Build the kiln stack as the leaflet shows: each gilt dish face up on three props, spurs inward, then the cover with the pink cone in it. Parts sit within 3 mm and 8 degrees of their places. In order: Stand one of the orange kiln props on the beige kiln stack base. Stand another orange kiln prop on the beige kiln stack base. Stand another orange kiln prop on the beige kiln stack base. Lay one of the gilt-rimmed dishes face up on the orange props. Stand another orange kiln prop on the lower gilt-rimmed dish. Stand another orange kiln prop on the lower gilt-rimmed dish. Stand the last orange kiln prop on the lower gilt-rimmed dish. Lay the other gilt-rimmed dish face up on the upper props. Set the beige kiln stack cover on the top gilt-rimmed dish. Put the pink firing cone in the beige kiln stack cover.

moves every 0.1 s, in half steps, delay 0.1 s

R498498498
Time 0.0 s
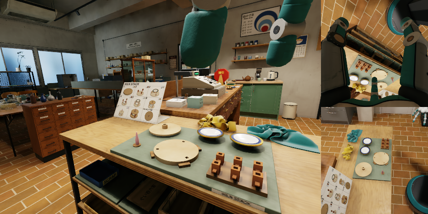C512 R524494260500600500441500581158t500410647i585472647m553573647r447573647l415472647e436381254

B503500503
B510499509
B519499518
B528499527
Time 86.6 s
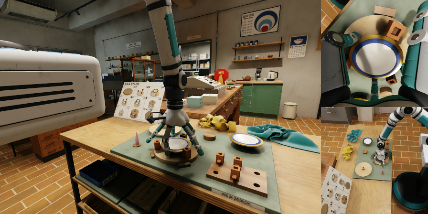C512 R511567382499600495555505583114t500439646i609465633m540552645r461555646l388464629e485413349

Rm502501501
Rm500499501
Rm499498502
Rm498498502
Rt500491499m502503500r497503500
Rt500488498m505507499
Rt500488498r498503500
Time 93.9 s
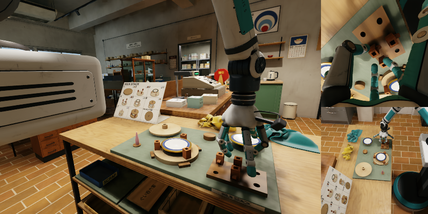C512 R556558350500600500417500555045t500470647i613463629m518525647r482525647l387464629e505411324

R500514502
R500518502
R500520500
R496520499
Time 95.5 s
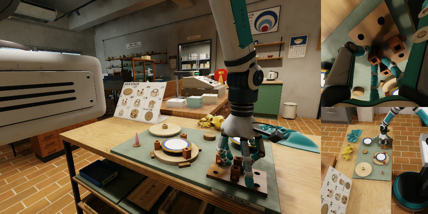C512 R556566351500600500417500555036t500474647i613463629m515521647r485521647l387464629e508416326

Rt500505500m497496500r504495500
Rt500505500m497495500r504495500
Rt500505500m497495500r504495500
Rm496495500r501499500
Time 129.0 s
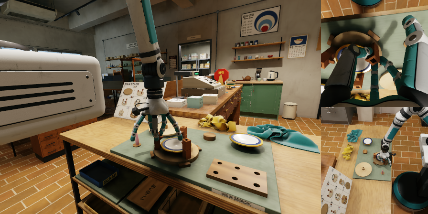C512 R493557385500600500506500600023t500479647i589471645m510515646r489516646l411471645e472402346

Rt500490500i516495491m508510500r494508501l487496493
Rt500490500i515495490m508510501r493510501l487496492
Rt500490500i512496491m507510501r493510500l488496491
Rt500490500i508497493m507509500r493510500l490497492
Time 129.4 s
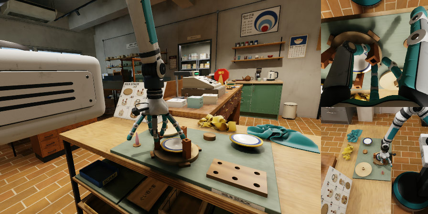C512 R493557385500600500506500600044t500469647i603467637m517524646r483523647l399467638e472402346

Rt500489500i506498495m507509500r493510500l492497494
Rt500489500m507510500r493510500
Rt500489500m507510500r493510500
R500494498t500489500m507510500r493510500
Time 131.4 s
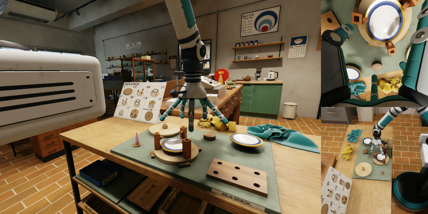C512 R531543386500600500528500596140t500422647i612464629m546563647r454563647l388463629e486403338

R586502497500514500500
R588500497500516498500
R587496501500516498500
R587494503500514500500
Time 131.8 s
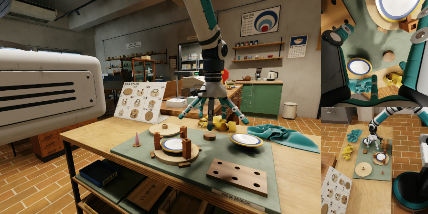C512 R549544387500600500539500592140t500422647i612464629m546563647r454563647l388463629e495410338

R587494499500514500500
R586498499500514498500
R581504502500514498500
R572518505500514498500
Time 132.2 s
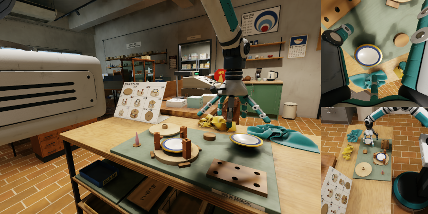C512 R568543387499600500548500588140t500422647i612464629m546563647r454563647l388463629e503419338

R560538503500510498500
R541550499500506498500
R521548498
R507540497
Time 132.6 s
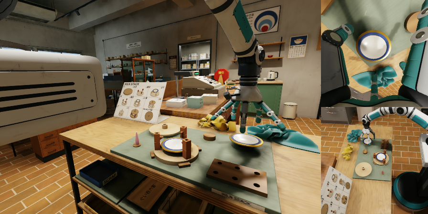C512 R581551388499600500555501584140t500422647i612464630m546563647r454563647l388463629e511433339

R498528498
R496516499
R498506500
hold
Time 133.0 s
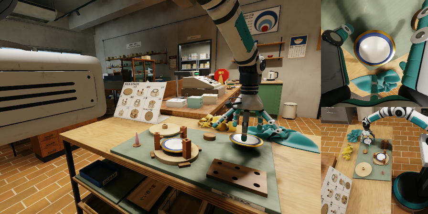C512 R582557388500600500555500583140t500422647i612464630m546563647r454563647l388463629e512438340

R498498498
hold
R500500500
R502504500
R502508500
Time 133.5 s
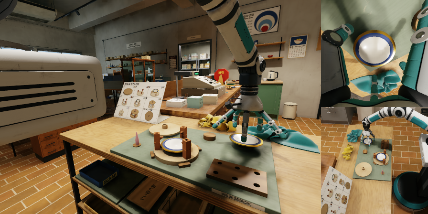C512 R582558388500600500555500583140t500422647i612464630m546563647r454563647l388463629e512439340

R504512501
R502518500
R500522498
R500520498
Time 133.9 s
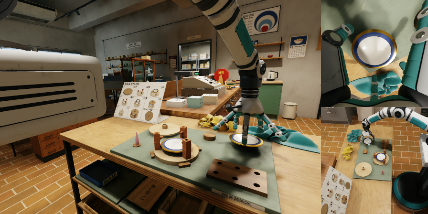C512 R583561389500600500555500583140t500422647i612464630m546563647r454563647l388463629e513442340

R498518498
R498516498
R498510500
R498504500
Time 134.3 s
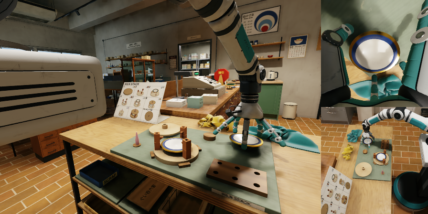C512 R584565389500600500555500583140t500422647i612464630m546563647r454563647l388463629e514445341

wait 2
Rt500503499m499499499r501499499
Rt500505499m498498499r502497499
Rm497497500r503497500
Rt500503500m497496500r503496500
Rm497496500r503496500
Rt500502500m497496500r503496500
Rt500502500m497496500r503496500
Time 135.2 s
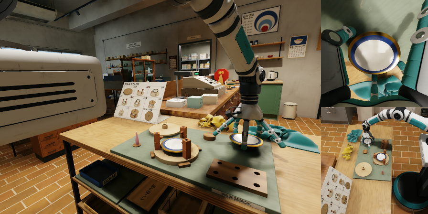C512 R583566389500600500555500583126t500428646i612464630m541557647r458557646l388463629e514446341

Rt500503500m497496500r503496500
Rt500503500m497496500r503496500
Rt500504500m497496500r503496500
Rt500504500m497496500r503496500
Rt500499500m500499500r503496500
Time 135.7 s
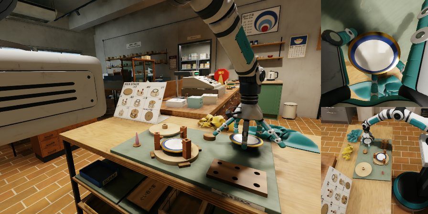C512 R583566389500600500555500583118t500431646i612464630m539553646r461553646l388463629e514446341

Rt500502500m498498500r502498500
Rt500506500i497501502m496495500r503496500l503501503
Rt500511500i494502505m494493500r505494500l506502505
Rt500510501i494502505m495493500r505493500l506502505
Rt500512501i494502505m494491500r506492500l506502505
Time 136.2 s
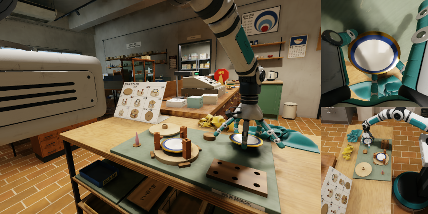C512 R583566389500600500555500583114t500433646i608465633m537552646r463551646l392465633e514446341

Rt500511500i494502505l506502505
Ri494502504l506502505
Ri494502504l506502504
Ri494502504l503501502
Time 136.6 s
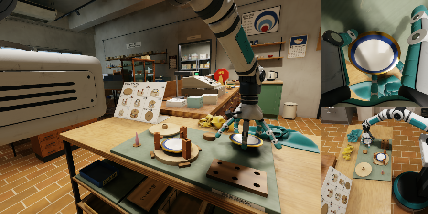C512 R583566389500600500555500583113t500433647i601467639m537552646r463551646l398467639e514446341

Ri493502504l502501501
Ri493502504l503501502
hold
Ri495502502l504501502
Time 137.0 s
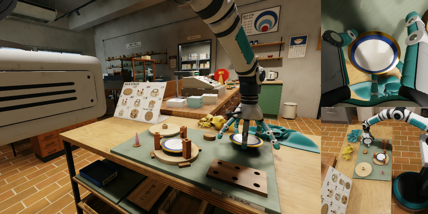C512 R583566389500600500555500583113t500433646i593470643m537552646r463551646l402468641e514446341

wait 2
Rm495491500l503501501
hold
Rr505492500l504501502
hold
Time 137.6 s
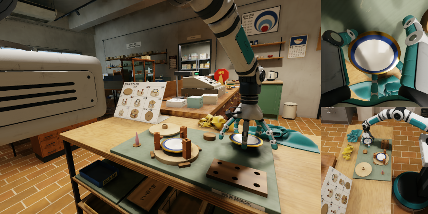C512 R583566389500600500555500583113t500433647i589471645m538552646r463551646l408470644e514446341

hold
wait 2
Ri505498497m496493500l497499498
Rl495499497
Ri505498497r505493500l494499497
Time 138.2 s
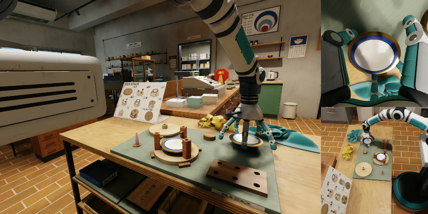C512 R583566389500600500555500583113t500433646i590471644m538552646r463551646l410470645e514446341

Ri505498497l494499497
Ri505498497l495498497
Ri505498497m496494500
Ri505498497l497499498
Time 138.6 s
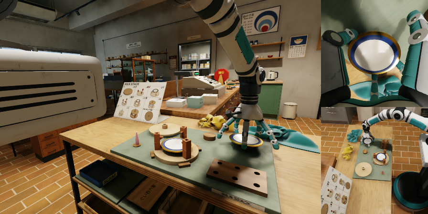C512 R583566389500600500555500583113t500433646i596469641m538552646r463551646l404469641e514446341

Ri505499497r504493500l497499498
hold
hold
R498496500
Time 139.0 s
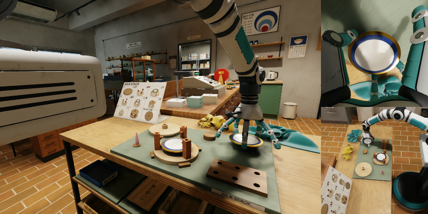C512 R583566389500600500555500583114t500433646i602467637m538552646r463551646l399467639e514446341

R498494500
R498490498
R496488497
R498488498
R498490500
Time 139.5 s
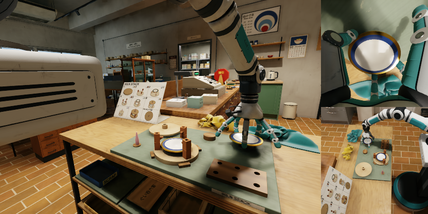C512 R583565389500600500555500583114t500433646i603467637m538552646r463551647l399467639e514445341

R498492500
hold
R498496498
hold
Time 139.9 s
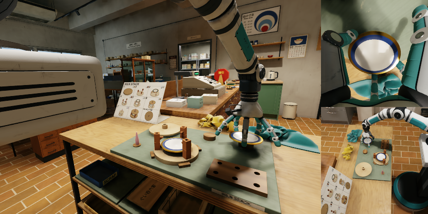C512 R583564389500600500555500583114t500433646i603467637m538552646r463551647l399467639e514444341

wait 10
R498490498
R498482498
R498470498
R496460497
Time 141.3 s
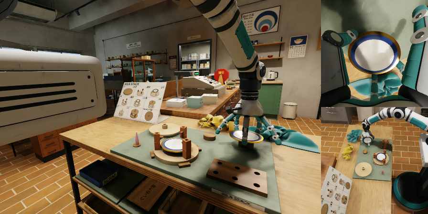C512 R583562389500600500555500583114t500433646i603467637m538552646r463551647l399467639e513442340

R492446499
R482442497
R470440497
R458448497
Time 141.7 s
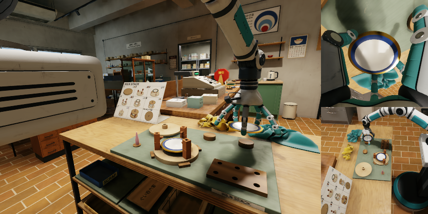C512 R581551388501600500555500583114t500433646i603467637m538552646r463551647l399467639e511434339

R444466496
R434484494
R432494494
R434496494
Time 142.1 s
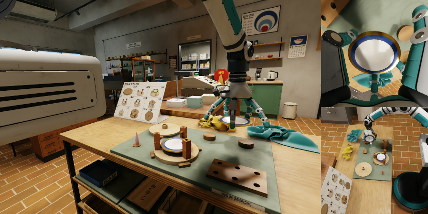C512 R571545388501600500555500583114t500433646i603467637m538552646r463551647l399467638e505422338

R434496492
R432496492
R432498492
R430498494
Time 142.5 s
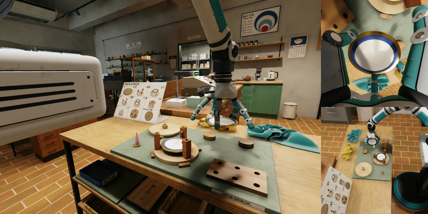C512 R555545386501600500555499583114t500433646i603467637m538552646r463551647l399467638e498413338

R430496494
R430494494
R430496496
R432498496
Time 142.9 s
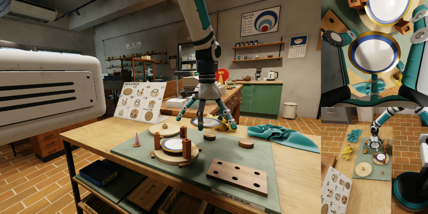C512 R540545385501600500555500583114t500433646i603467637m538552646r463551647l399467638e491407337

R432500494
R434500492
R437498491
R439502489
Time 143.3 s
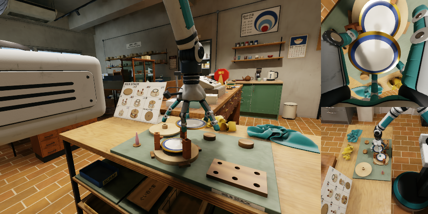C512 R525545384501600500555500583114t500433646i603467637m538552646r463551647l399467638e484402338

R442508494
R448518497
R464524498
R480526496
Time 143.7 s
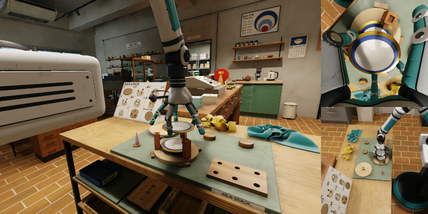C512 R513548383501600500555500583114t500433646i603467637m538552646r463551647l399467638e479400339

R492520497
R496512497
R498504498
hold
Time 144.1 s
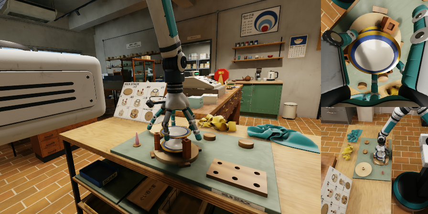C512 R511552383500600500555500583114t500433646i603467637m538552646r463551647l399467638e480402341

hold
R501500496
R503502496
R500504498
R500504498
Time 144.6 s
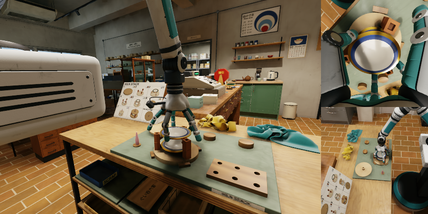C512 R512553383500600500555500583114t500433646i603467637m538552646r463551647l399467638e480402341

R499504496
R501502496
R501502496
R500502498
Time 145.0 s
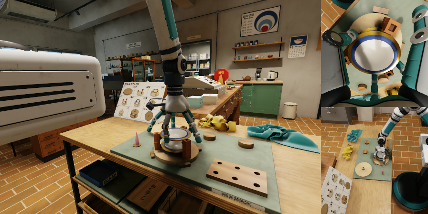C512 R512554383500600500555500583114t500433646i603467637m538552646r463551647l399467638e481403342

R498502498
R500500498
hold
hold
hold
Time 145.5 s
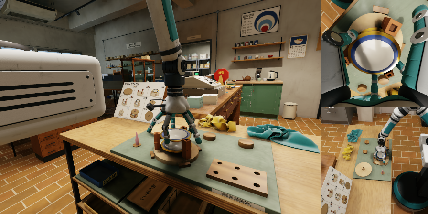C512 R512555383500600500555500583114t500433646i603467637m538552646r463551647l399467638e481404342

hold
R500502498
R500504498
R500504498
R500504498
R500504498
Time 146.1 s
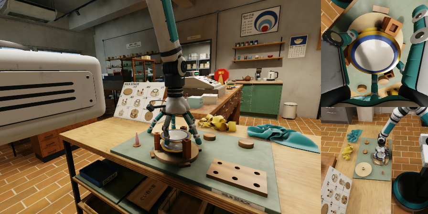C512 R512556383500600500555500583114t500433646i603467637m538552646r463551647l399467638e482404343

R498502500
R498502498
hold
R500500498
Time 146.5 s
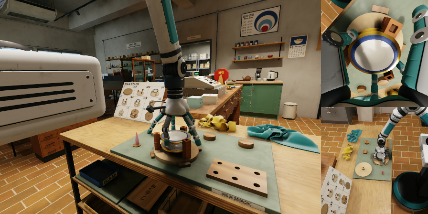C512 R512557383500600500555500583114t500433646i603467637m538552646r463551647l399467638e482405344

R500500498
hold
hold
Rt500493499i504498497m503505499r497505499l498499498
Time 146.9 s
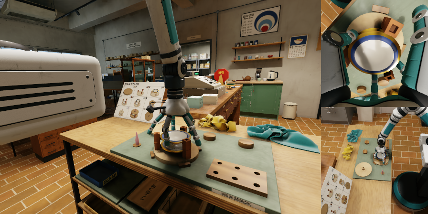C512 R512557383500600500555500583114t500433646i603467637m538552646r463551647l399467638e482405344

Rt500491499i505498496l497499498
Rt500491499m504505500r496505500l497499497
Rt500496500i504499497m503503500r497504500l497499497
Ri504499497l497499497
